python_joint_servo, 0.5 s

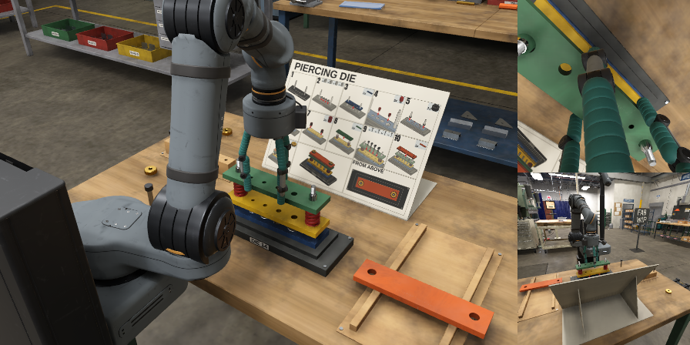R joints 76 -87 11 114 -17 64 86, 395 -93 131, 0 0 -100, -100 3 0, 82. Torso joints 759. Base. Camera -294 -560 686, 69 50 -53, 57 -82 -3
arm.servo_j([1.318, -1.513, 0.190, 1.991, -0.301, 1.119, 1.496])
arm.gripper.move(0.082)
torso.move(0.759)
base.move(0.000, 0.000, 0.000)

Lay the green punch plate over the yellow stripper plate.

arm.servo_j([1.322, -1.519, 0.190, 2.001, -0.293, 1.097, 1.502])
arm.gripper.move(0.070)
